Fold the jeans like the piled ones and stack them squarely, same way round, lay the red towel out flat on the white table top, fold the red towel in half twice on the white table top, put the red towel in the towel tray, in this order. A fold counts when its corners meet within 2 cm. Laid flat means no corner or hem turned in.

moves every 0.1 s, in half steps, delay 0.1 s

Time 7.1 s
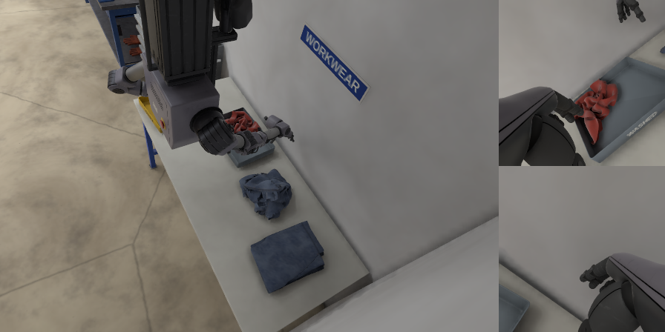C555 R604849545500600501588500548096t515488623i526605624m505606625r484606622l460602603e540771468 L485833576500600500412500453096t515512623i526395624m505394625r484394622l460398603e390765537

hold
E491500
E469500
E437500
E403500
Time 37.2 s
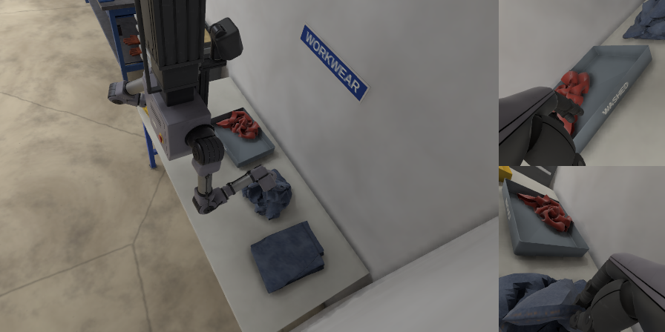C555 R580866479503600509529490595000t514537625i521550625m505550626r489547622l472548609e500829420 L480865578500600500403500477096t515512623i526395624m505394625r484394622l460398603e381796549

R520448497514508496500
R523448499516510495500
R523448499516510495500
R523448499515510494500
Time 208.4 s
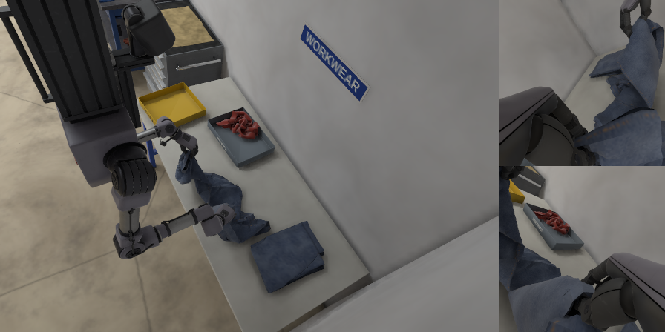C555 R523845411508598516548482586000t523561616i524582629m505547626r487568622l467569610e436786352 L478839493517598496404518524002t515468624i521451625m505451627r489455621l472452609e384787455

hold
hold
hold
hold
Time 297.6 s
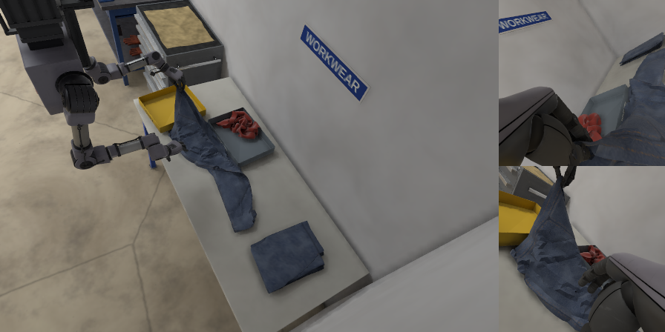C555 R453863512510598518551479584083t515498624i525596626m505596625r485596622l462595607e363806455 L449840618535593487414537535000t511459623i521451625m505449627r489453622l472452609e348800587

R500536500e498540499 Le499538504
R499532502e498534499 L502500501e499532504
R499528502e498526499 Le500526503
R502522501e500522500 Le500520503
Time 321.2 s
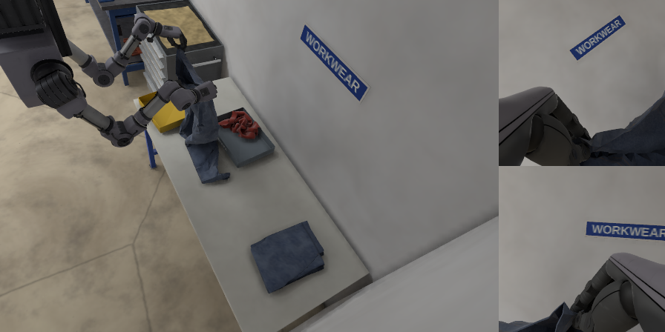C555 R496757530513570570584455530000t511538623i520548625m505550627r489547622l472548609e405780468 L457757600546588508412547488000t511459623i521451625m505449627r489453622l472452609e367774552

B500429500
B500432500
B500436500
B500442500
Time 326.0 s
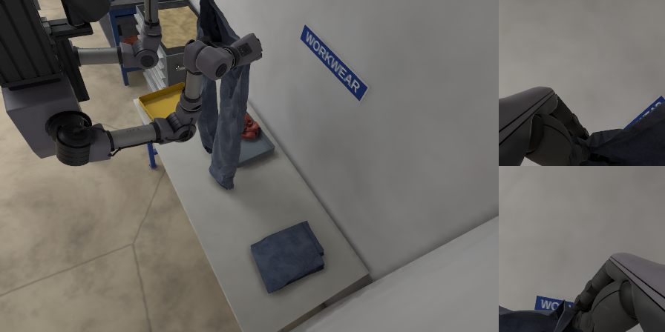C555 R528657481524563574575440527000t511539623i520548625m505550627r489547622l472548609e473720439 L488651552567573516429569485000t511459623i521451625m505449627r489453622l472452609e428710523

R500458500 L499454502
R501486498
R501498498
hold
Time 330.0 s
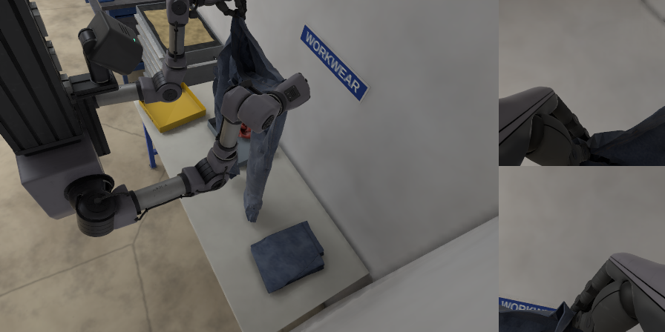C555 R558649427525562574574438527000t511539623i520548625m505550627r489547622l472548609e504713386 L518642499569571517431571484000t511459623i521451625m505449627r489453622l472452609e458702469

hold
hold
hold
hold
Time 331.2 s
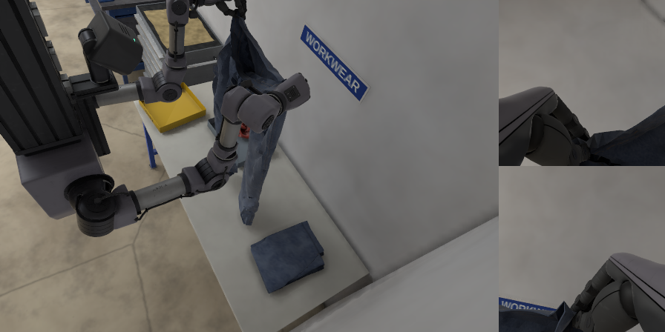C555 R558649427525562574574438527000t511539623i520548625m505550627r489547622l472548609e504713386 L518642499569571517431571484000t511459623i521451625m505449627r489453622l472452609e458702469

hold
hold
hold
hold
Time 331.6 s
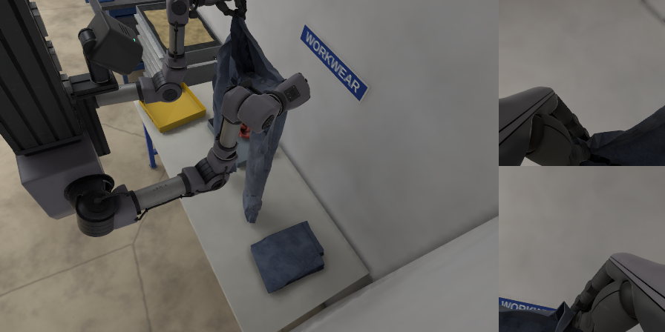C555 R558649427525562574574438527000t511539623i520548625m505550627r489547622l472548609e504713386 L518642499569571517431571484000t511459623i521451625m505449627r489453622l472452609e458702469

hold
hold
hold
hold
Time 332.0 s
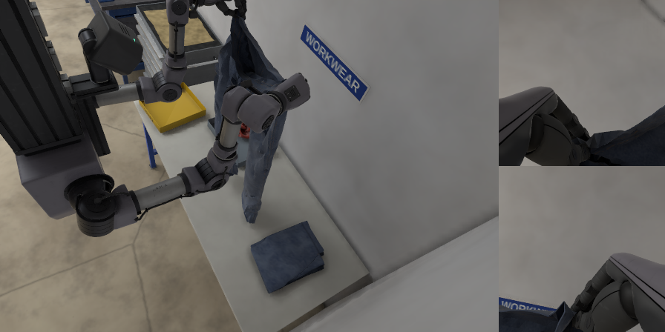C555 R558649427525562574574438527000t511539623i520548625m505550627r489547622l472548609e504713386 L518642499569571517431571484000t511459623i521451625m505449627r489453622l472452609e458702469

hold
hold
hold
hold
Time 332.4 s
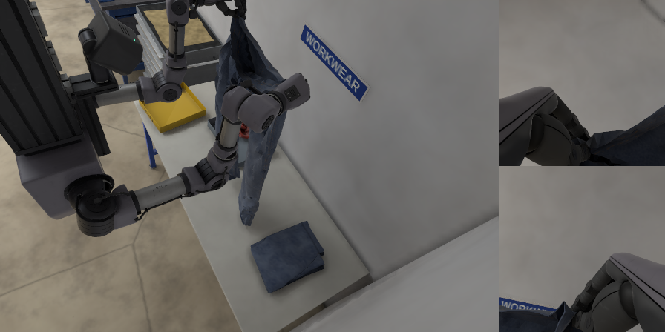C555 R558649427525562574574438527000t511539623i520548625m505550627r489547622l472548609e504713386 L518642499569571517431571484000t511459623i521451625m505449627r489453622l472452609e458702469

hold
hold
hold
hold
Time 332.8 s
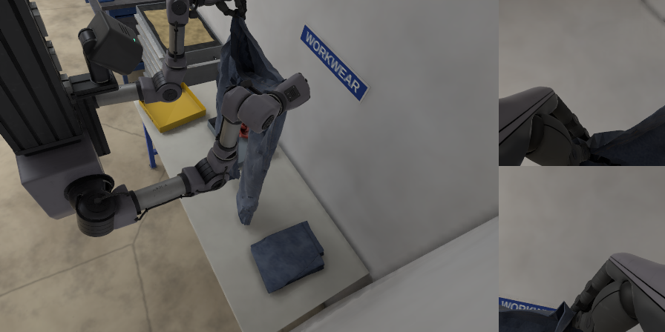C555 R558649427525562574574438527000t511539623i520548625m505550627r489547622l472548609e504713386 L518642499569571517431571484000t511459623i521451625m505449627r489453622l472452609e458702469

hold
hold
hold
hold
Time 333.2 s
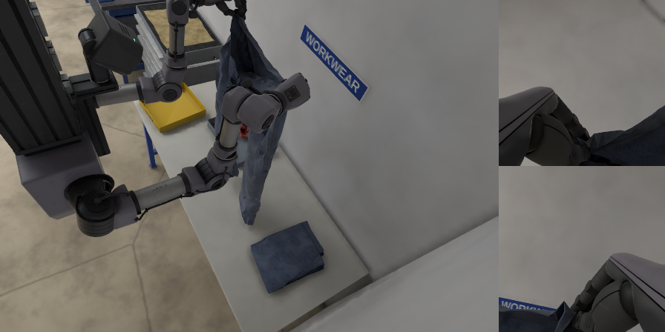C555 R558649427525562574574438527000t511539623i520548625m505550627r489547622l472548609e504713386 L518642499569571517431571484000t511459623i521451625m505449627r489453622l472452609e458702469

hold
B496501500
B487501500
B474500500
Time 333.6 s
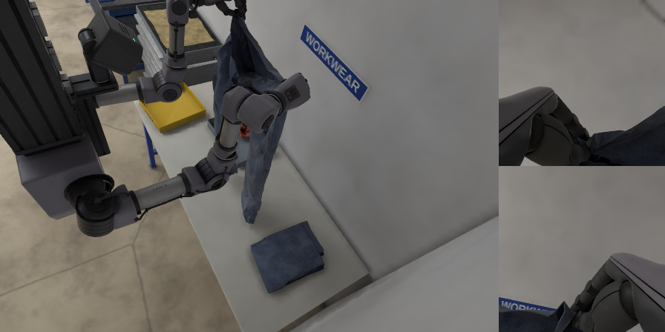C555 R557649427525562574574438527000t511539623i520548625m505550627r489547622l472548609e504713386 L517642499569571517431571484000t511459623i521451625m505449627r489453622l472452609e458702469

B463499500
B453500500
B445500501
B438500501
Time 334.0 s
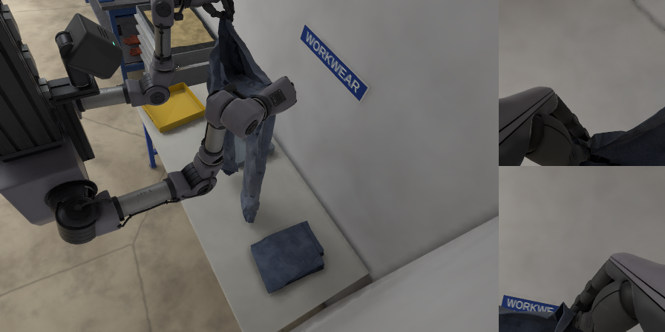C555 R545649421525563574574438527000t511539623i520548625m505550627r489547622l472548609e492713379 L505642492569571517431571484000t511459623i521451625m505449627r489453622l472452609e445702463

B433500500
B432500500
B431500500
B433500501
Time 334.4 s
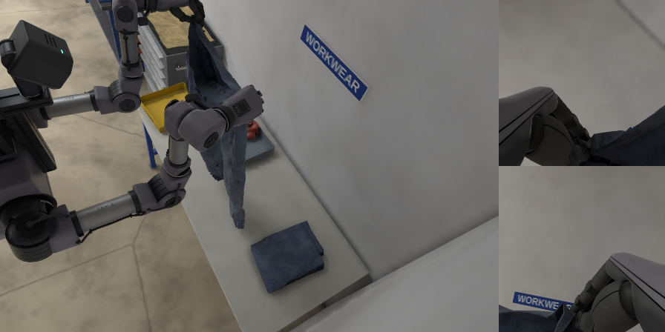C555 R522649408525562574574438527000t511539623i520548625m505550627r489547622l472548609e468713366 L481642479569571517431571484000t511459623i521451625m505449627r489453622l472452609e422702450

B437500500
B442500500
B450500500
B459500501
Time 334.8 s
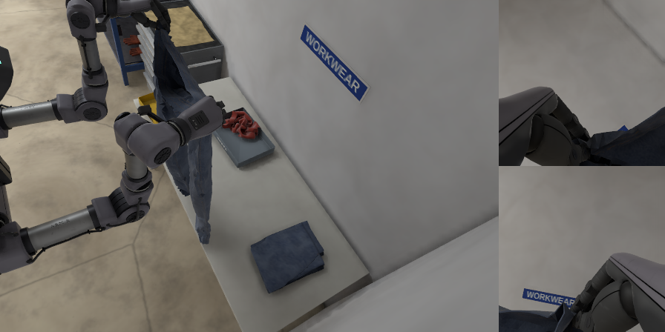C555 R498649395525563574574438527000t511539623i520548625m505550627r489547622l472548609e444713353 L458642466569571517431571484000t511459623i521451625m505449627r489453622l472452609e398702437

B469500500
B481500500
B492500500
hold
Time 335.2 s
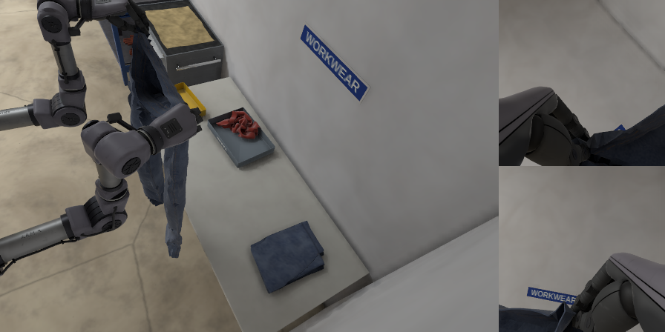C555 R486650388525563574574438527000t511539623i520548625m505550627r489547622l472548609e432713346 L445642459569571517431571484000t511459623i521451625m505449627r489453622l472452609e386702430

hold
hold
hold
R500500500 L500498500
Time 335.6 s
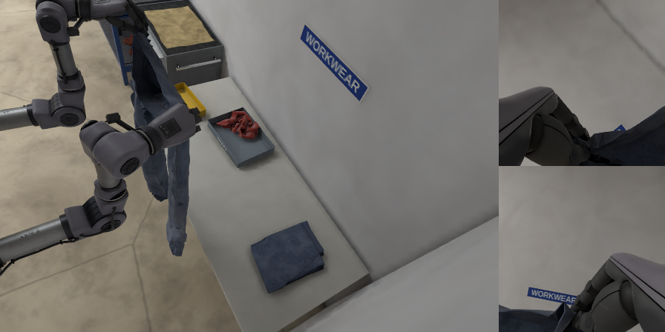C555 R486649388525562574574438527000t511539623i520548625m505550627r489547622l472548609e432713346 L445642459569571517431571484000t511459623i521451625m505449627r489453622l472452609e386702430

R500510500 L500508500
R499534497499500502500 L500534500499500502500
R500554496498500503500 L498556499499500506500
R500562496500500504500 L498564499499500506500
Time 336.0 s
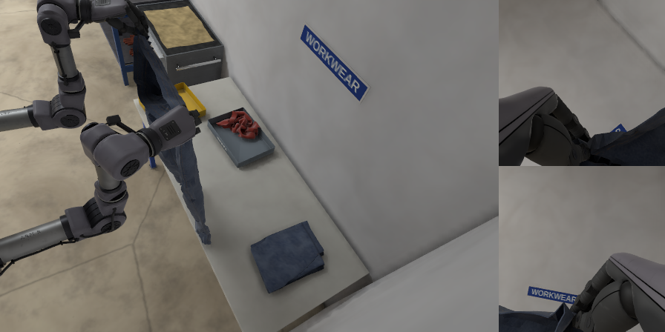C555 R485653388525563574574438527000t511539623i520548625m505550627r489547622l472548609e432716346 L445645459568571517431570484000t511459623i521451625m505449627r489453622l472452609e386705429

R500564496500500504500 L497564498499500506500
R499566495498500503500 L496564500499500506500
R500564496498500503500 L497564501499500506500
R500564496497500505500 L500564500499500506500
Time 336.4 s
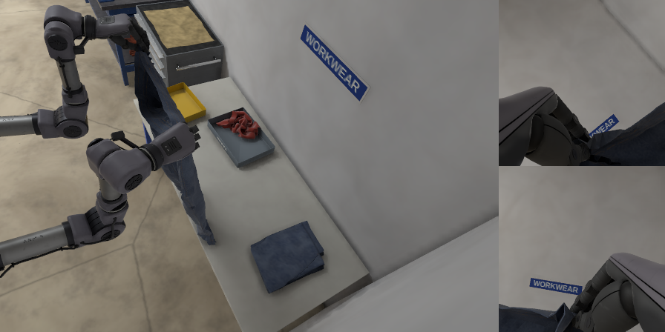C555 R485666387523564573576441528000t511539623i520548625m505550627r489547622l472548609e429728344 L445659459565574516428567483000t511459623i521451625m505449627r489453622l472452609e385716427

R500562496499500506500 L500564500499500506500
R500566496 L498566499499500506500
R500566496498500503500 L497566501499500506500
R501564494498500503500 L498564499499500506500
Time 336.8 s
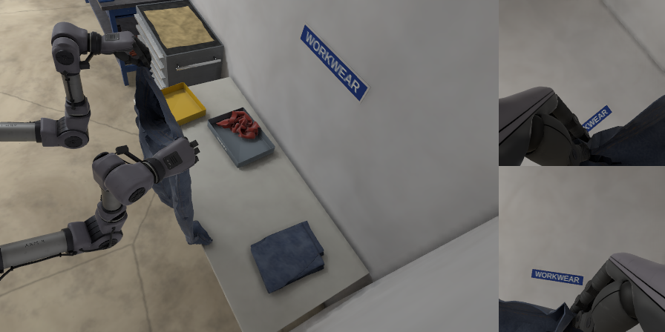C555 R485680386521565573578444528000t511539623i520548625m505550628r489547622l472548609e426739342 L444673459562577516425564482000t511459623i521451625m505449627r489453622l472452609e383727425

R501562494498500503500 L498562499499500506500
R501562494500500504500 L498562499499500506500
R503564495499500506500 L500562500499500506500
R503562495 L499562502499500506500
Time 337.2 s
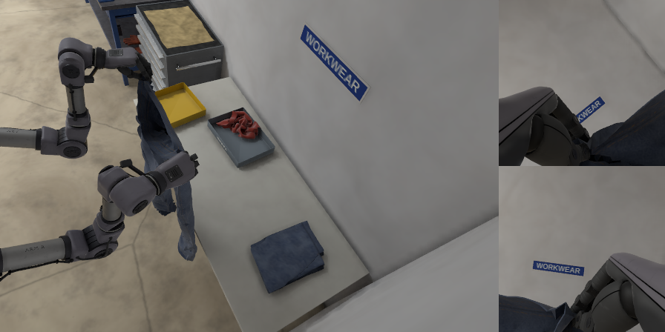C555 R485694385519566572579446529000t511539623i520548625m505550628r489547622l472548609e421749338 L444688458558580515422560482000t511458623i521451625m505449627r489453622l472452609e381737421

R501562494498500503500 L499562502499500506500
R501564494498502503500 L497564501499500506500
R501564494498502503500 L497562501499500506500
R503564495498500503500 L499562502499500506500
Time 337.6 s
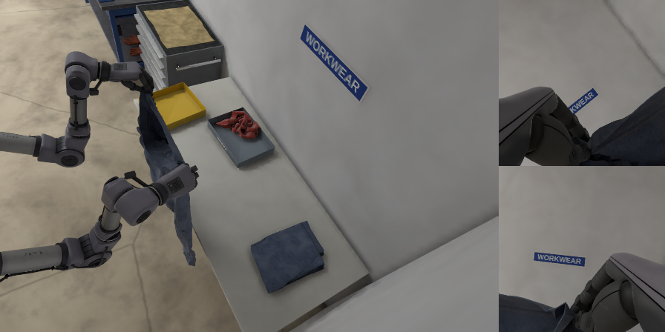C555 R485708384517568572581449529000t511539623i520548625m505550627r489547622l472548609e416758334 L444702458555582514420557481000t511458623i521451625m505449627r489453622l472452609e377746418

R504562493497500505500 L499562502499500506500
R504562493 L497562501499500506500
R502566492498500503500 L497564501499500506500
R502566492500500504500 L496564502501500507500
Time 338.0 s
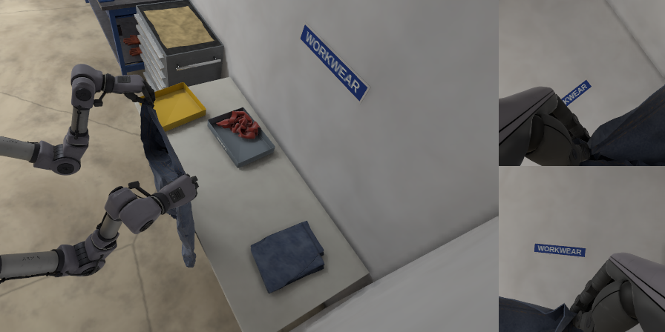C555 R485722384515569571583452530000t511539623i520548625m505550627r489547622l472548609e410766329 L443715458551585512417553480000t511458623i521451625m505449627r489453622l472452609e372754414

R502554492498502503500 L498552503
R503530495 L498528503501500503500
hold
hold
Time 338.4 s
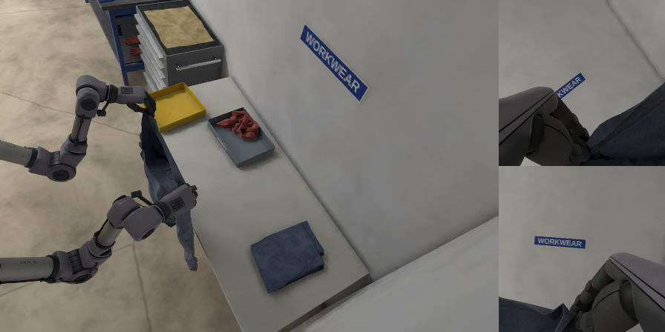C555 R485733383513570570584454530000t511539623i520548625m505550627r489547622l472548609e405771325 L443727457548587512415550480000t511458623i521451625m505449627r489453622l472452609e368760411

R502496497500500500500
hold
hold
hold
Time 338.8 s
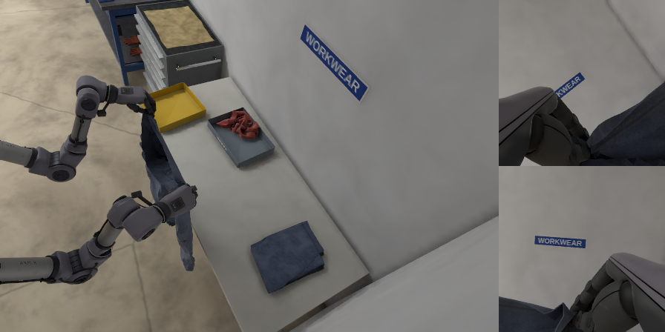C555 R484733383513570571584455530000t511539623i520548625m505550627r489547622l472548609e405771325 L443727457548587512415550480000t511458623i521451625m505449627r489453622l472452609e368760411

hold
hold
hold
hold
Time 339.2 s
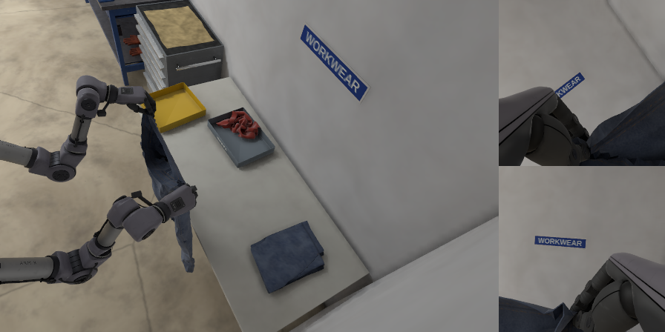C555 R484733383513570571584455530000t511539623i520548625m505550627r489547622l472548609e405771325 L443727457548587512415550480000t511458623i521451625m505449627r489453622l472452609e368760411

hold
hold
hold
hold
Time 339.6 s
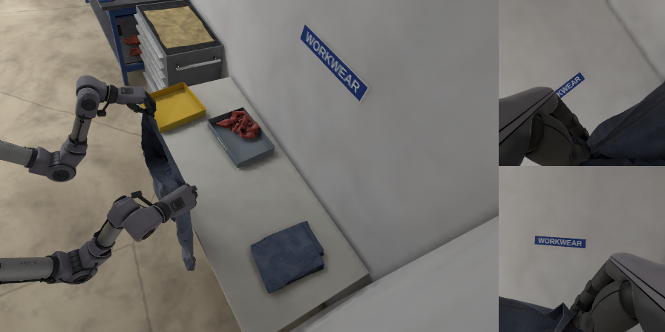C555 R484733383513570571584455530000t511539623i520548625m505550627r489547622l472548609e405771325 L443727457548587512415550480000t511458623i521451625m505449627r489453622l472452609e368760411

hold
hold
hold
hold
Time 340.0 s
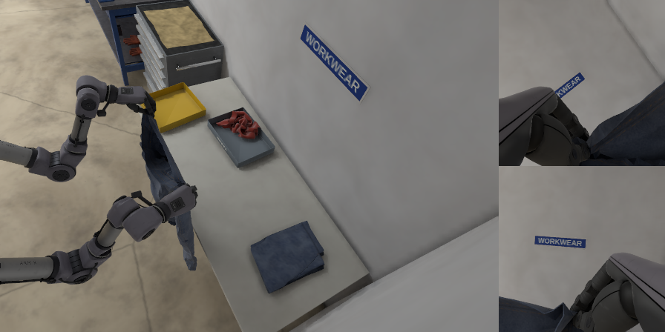C555 R484733383513570571584455530000t511539623i520548625m505550627r489547622l472548609e405771325 L443727457548587512415550480000t511458623i521451625m505449627r489453622l472452609e368760411

hold
hold
hold
hold
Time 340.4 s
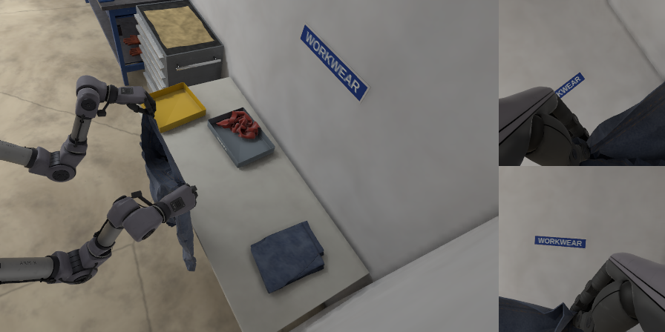C555 R484733383513570571584455530000t511539623i520548625m505550627r489547622l472548609e405771325 L443727457548587512415550480000t511458623i521451625m505449627r489453622l472452609e368760411

hold
hold
hold
hold
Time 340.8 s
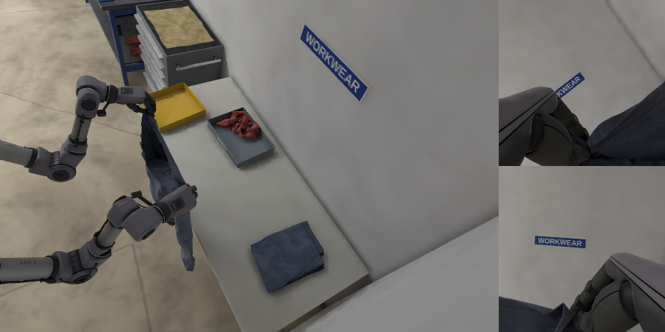C555 R484733383513570571584455530000t511539623i520548625m505550627r489547622l472548609e405771325 L443727457548587512415550480000t511458623i521451625m505449627r489453622l472452609e368760411

hold
hold
hold
hold
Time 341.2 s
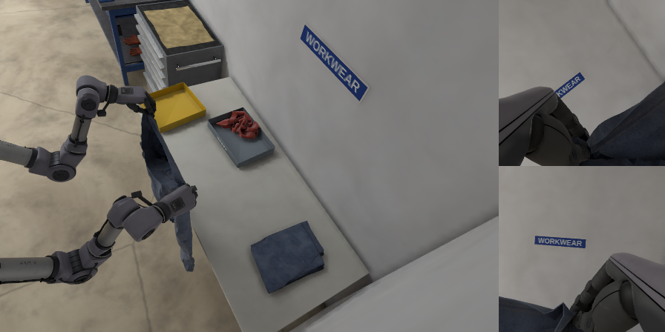C555 R484733383513570571584455530000t511539623i520548625m505550627r489547622l472548609e405771325 L443727457548587512415550480000t511458623i521451625m505449627r489453622l472452609e368760411

hold
hold
hold
hold
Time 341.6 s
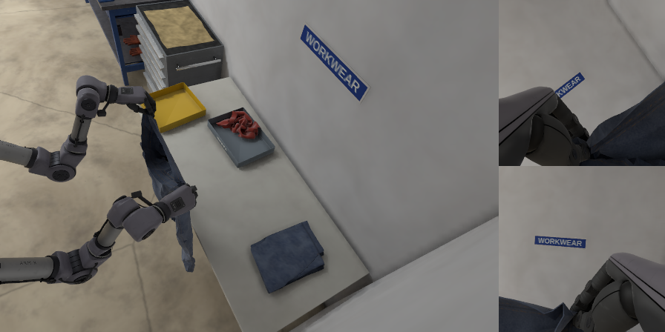C555 R484733383513570571584455530000t511539623i520548625m505550627r489547622l472548609e405771325 L443727457548587512415550480000t511458623i521451625m505449627r489453622l472452609e368760411

hold
hold
hold
hold
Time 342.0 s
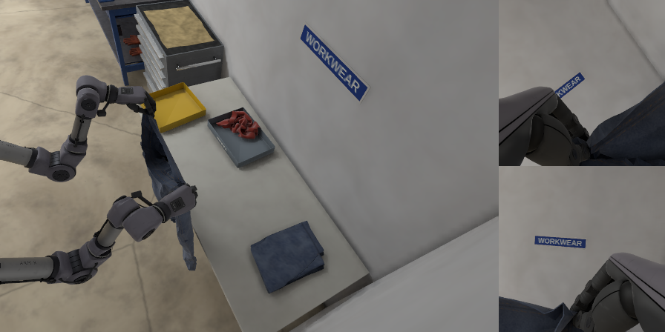C555 R484733383513570571584455530000t511539623i520548625m505550627r489547622l472548609e405771325 L443727457548587512415550480000t511458623i521451625m505449627r489453622l472452609e368760411

hold
hold
R501522494498500499500 L496522502
R497550494496500500500 L493550501501502503500
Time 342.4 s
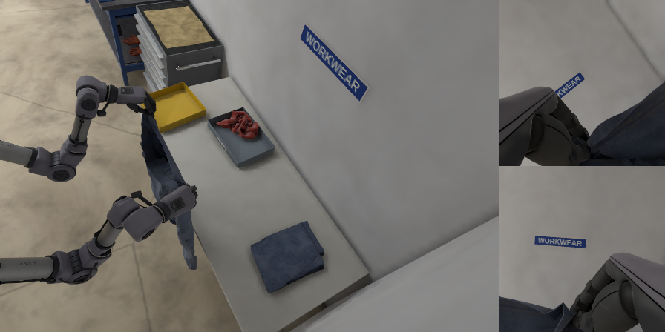C555 R484733383513570571584455530000t511539623i520548625m505550627r489547622l472548609e405771325 L443727457548587512415550480000t511458623i521451625m505449627r489453622l472452609e368760411

R492568491493500501500 L488568498500502504500
R492566493495500501500 L488566500500502504500
R493564492495500501500 L491566500500504504500
R492568493495500501500 L491568500
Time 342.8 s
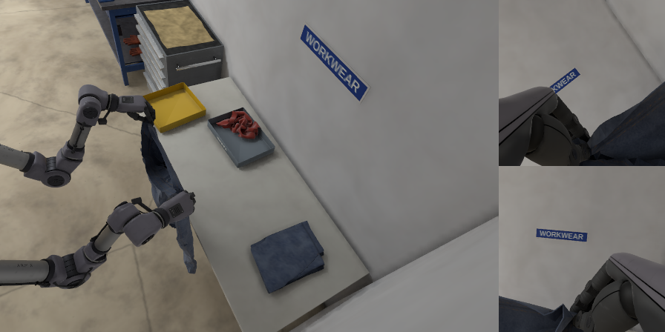C555 R483745382512572569584456532000t511539623i520548625m505550627r489547622l472548609e399776322 L441739456546588510414548481000t511458623i521451625m505449627r489453622l472452609e361767408

R492566493493500501500 L489566499502502504500
R493564492 L489564499501502505500
R493564492495500501500 L491564500500504504500
R492566493495500501500 L490564501500504504500
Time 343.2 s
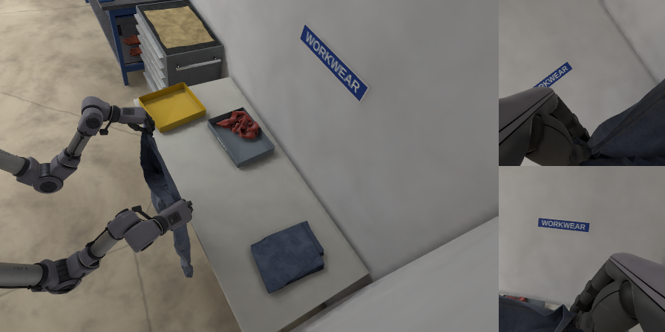C555 R481760381511574566584458533000t511542622i520548625m505548626r489547622l472548609e391780319 L439754455544589510412545483000t511458623i521451625m505449627r489453622l472452609e354773405

R490568497495500501500t508527485m500488493 L489564499
R490570497495500502500 L491562495501502503500
R490568497495500502500 L491564495500502504500
R492566498495500501500t505510496i500499499m500496496r500504500l499504500 L491562495500502504500
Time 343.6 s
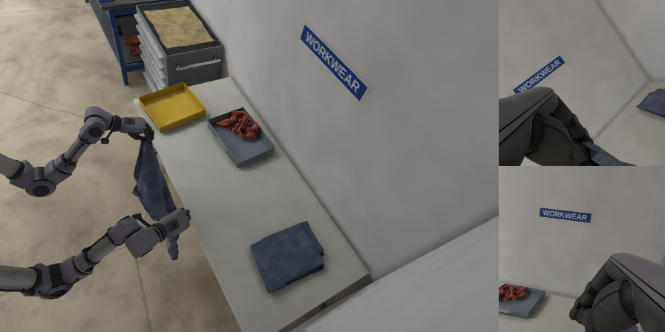C555 R479774379510577563585461535000t511546621i520542622m505549626r489547622l472548609e385783316 L437769455542591509411542485000t511458623i521451625m505449627r489453622l472452609e346778403

R492566498495500501500t505511496 L491562495498504503500
R492566498495500501500t507524487i499491494m500492494 L492562493498504503500
R492568498496500502500t507526486i499488493m500490494 L491564495500502504500
R493568496495498501500 L491566495501502503500
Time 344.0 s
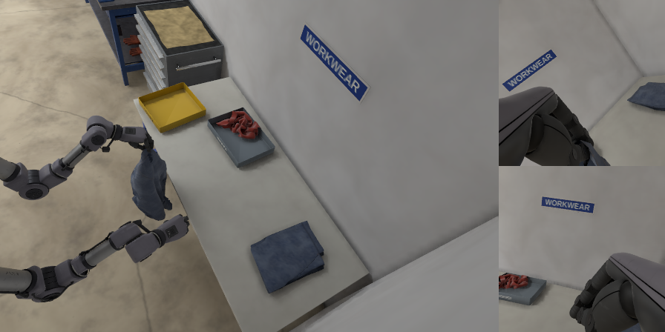C555 R477788379509579560585463537000t512547621i520544623m505551626r489551622l471552609e380785314 L435783454539592507409540487000t511458623i521451625m505449627r489453622l472452609e339781402

R491566495495498501500 L491566495500502504500
R490566497495500501500 L491566495500504504500
R491568495495500501500 L493562496
R491568495495500501500 L492564498500502504500
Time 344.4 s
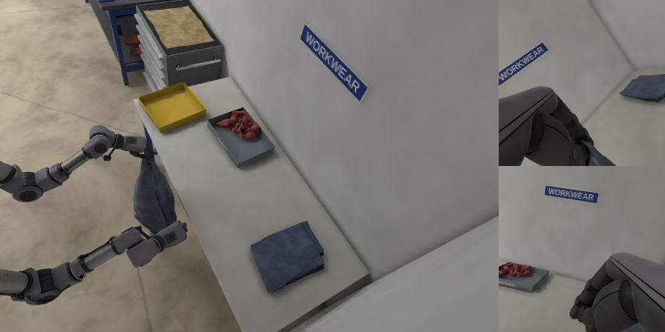C555 R475802378507582557586466539000t511548621i520543622m505552626r489551622l471552609e376786312 L433798453536593506408537489000t511458623i521451625m505449627r489453622l472452609e334784400

R491566495495500501500 L493564496500502504500
R492560498496500502500 L493558496500502504500
R497540498 L494536499
hold
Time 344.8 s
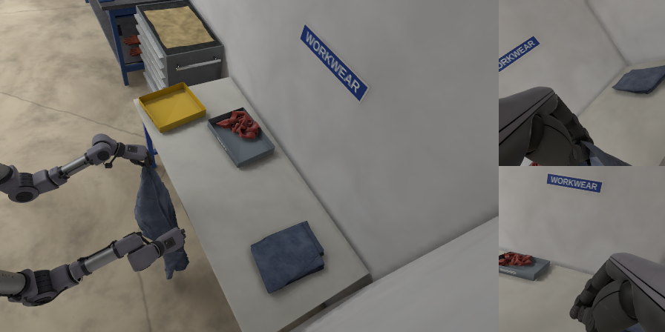C555 R473816377506584554586468540000t511548621i520543622m505552626r489551622l471552609e374787311 L432812452534594505407534490000t511458623i521451625m505449627r489453622l472452609e330785400

R502500501
hold
L500496500
hold
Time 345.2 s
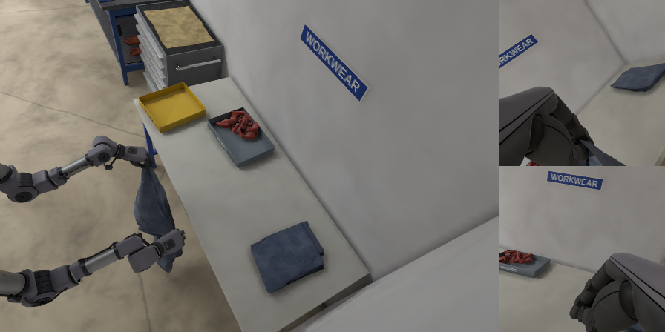C555 R473819377505584554586468540000t511548621i520543622m505552626r489551622l471552609e374787311 L431814452533594505406534490000t511458623i521451625m505449627r489453622l472452609e329785400

R502498501
L502496501
R502498501
hold
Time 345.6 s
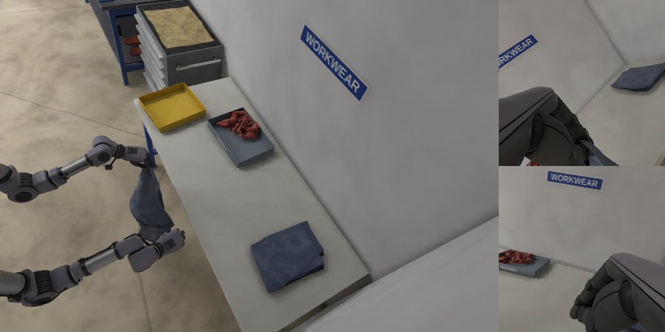C555 R473818377505584554586468540000t511548621i520543622m505552626r489551622l471552609e374787311 L431814452533594505406534490000t511458623i521451625m505449627r489453622l472452609e329785400

hold
B502500500
B508500500
B518500500
